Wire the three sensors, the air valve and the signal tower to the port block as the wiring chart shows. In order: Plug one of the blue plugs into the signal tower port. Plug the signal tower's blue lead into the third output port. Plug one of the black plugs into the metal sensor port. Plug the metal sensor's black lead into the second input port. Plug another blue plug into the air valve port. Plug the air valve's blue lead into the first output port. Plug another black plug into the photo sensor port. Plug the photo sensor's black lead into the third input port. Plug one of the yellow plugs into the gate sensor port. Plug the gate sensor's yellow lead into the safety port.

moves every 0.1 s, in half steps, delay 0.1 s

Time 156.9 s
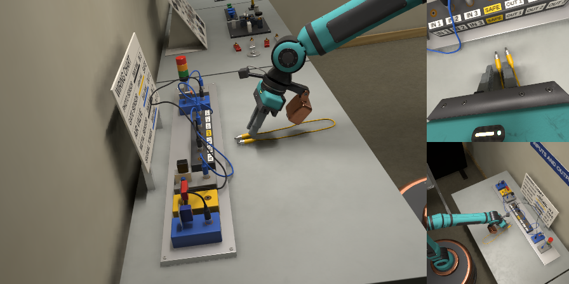C531 R505652511450587497494500600021

R496510499
R496510500
R496510500
R496512500
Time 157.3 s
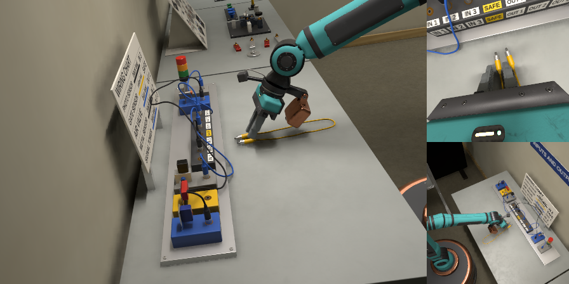C531 R504654511450587497494500600021

R494512498
R494512498
R494512498
R496512500
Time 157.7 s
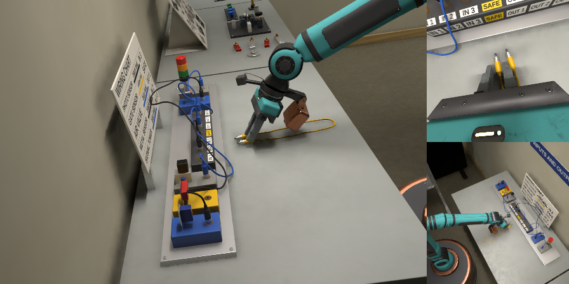C531 R503656510450587497494500600021

R496510499
R496508499
R496506499
hold
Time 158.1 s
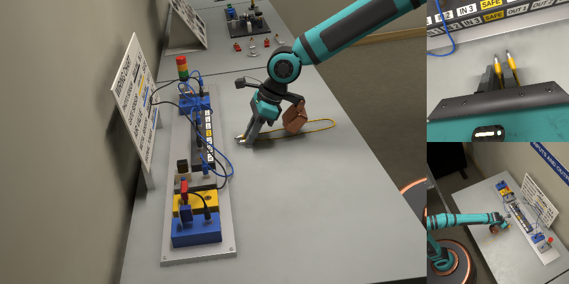C531 R502658510450587497494500600021

hold
hold
R503496499500500500479
hold
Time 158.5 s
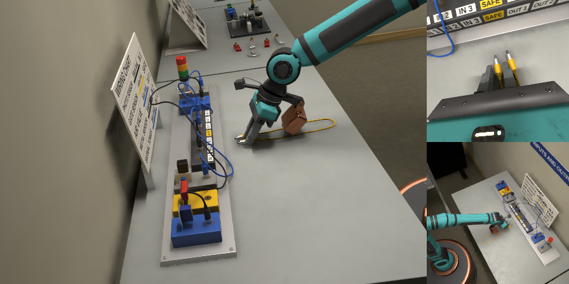C531 R502658510450587497494500600021

hold
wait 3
R504490500
R507480498
R515462495
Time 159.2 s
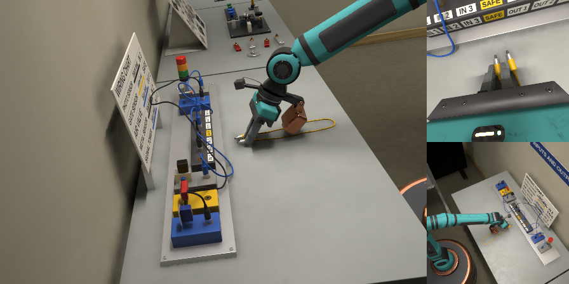C531 R502658510450587497494500600013

R523446489500498500500
R537434480506492500500
R551428468515482501500
R561432457521474501500
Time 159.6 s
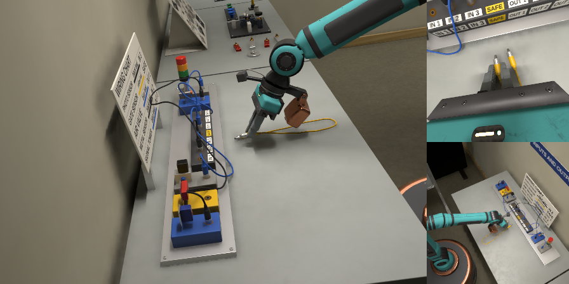C531 R506650509450587497492499600013

R564438449527468502500
R565448445530466500500
R562456442532464501500
R560462441532462499500
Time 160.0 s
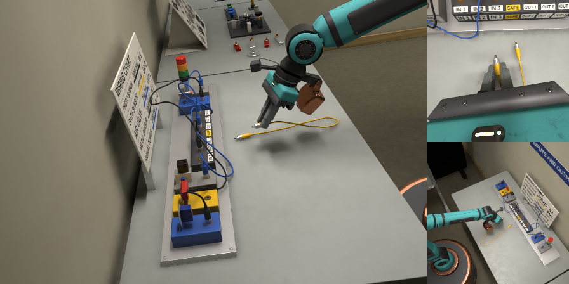C531 R514642502450587501478487597013

R559466441532462499500
R554468441532462499500
R552470441532462501500
R548474439532462501500
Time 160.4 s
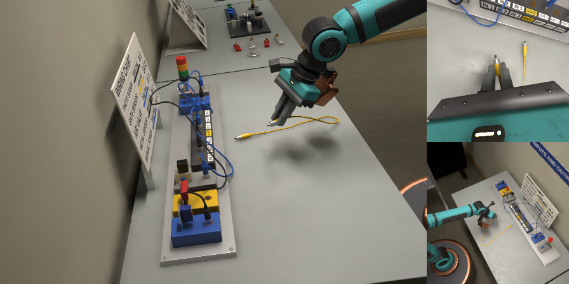C531 R523636493450586506459470586013

R547478438532462501500
R541482441532462501500
R537484441532462501500
R534486444532462501500
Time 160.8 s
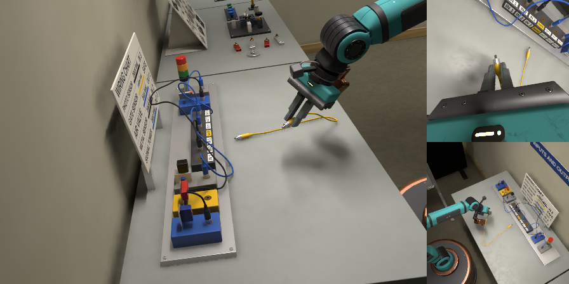C531 R530633483448585510443456569013

R533486446532462501500
R529488447532462501500
R527488446532462501500
R522490446532462501500
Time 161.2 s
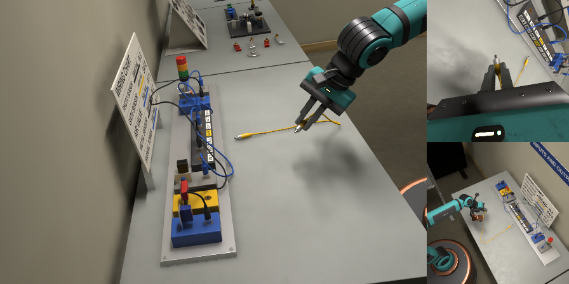C531 R535631475445582514431446548013

R518492447532462501500
R513494449532462501500
R509494452532462501500
R507496453533462502500
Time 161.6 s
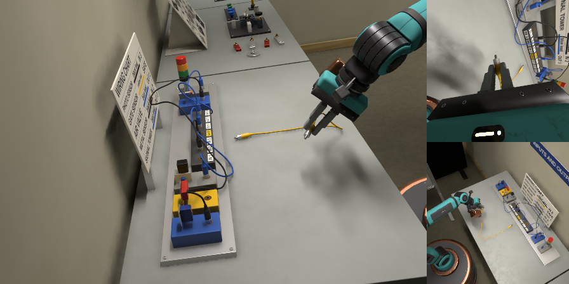C531 R538630466441579516424439522013

R504496455533462502500
R502498456533464504500
R497498456531464503500
R495498457531464503500
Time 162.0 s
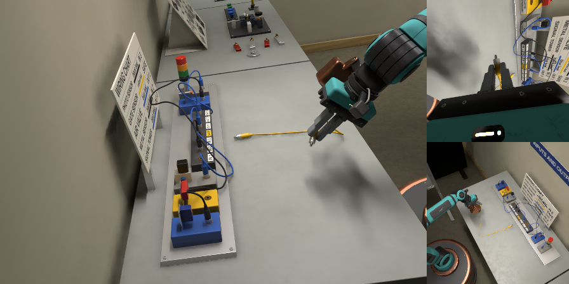C531 R538629459437576518423437495013

R492498459533462502500
R489498460533462502500
R487498461533462504500
R484498464533464504500
